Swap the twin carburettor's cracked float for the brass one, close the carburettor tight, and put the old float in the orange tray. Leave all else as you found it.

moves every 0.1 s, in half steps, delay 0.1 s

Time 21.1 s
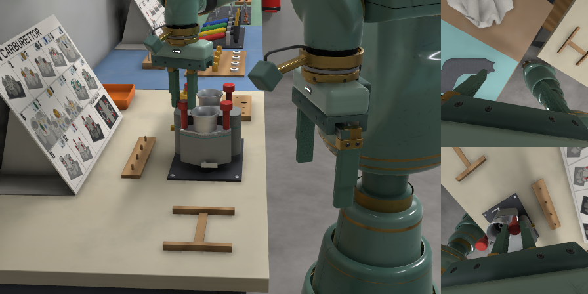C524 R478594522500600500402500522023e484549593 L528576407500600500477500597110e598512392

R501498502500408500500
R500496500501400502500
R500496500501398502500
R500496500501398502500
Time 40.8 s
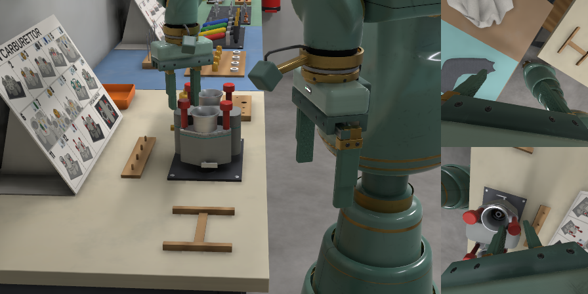C524 R478594521500600500403500475036e483546593 L528576407500600500477500597110e598512392

R501500502501596502500
R502498499501578502500
R502500499500556500500
R500500500500530500500
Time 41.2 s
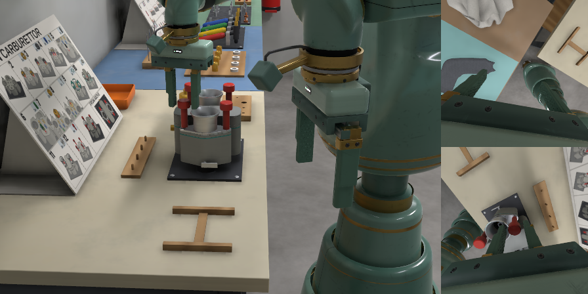C524 R479594521500600501408500539036e484550592 L528576407500600500477500597110e598512392

R501500502
hold
hold
R500498500500500500493
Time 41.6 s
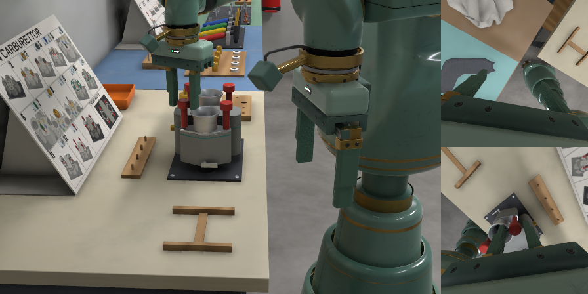C524 R479594522500600501412500547036e485551592 L528576407500600500477500597110e598512392

hold
R501500502500500500493
R501500502
R501500502500500500493
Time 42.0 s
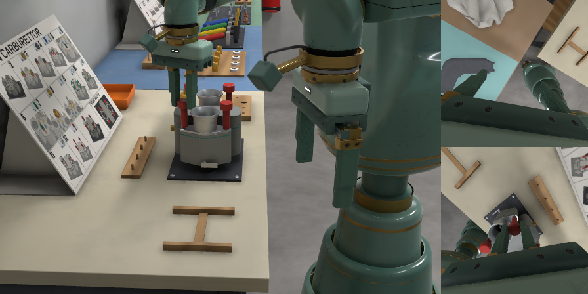C524 R478594522500600501412500547024e485550592 L528576407500600500477500597110e598512392

hold
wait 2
R501500502500476500500
R501500502500450500500
R501500502500424500500
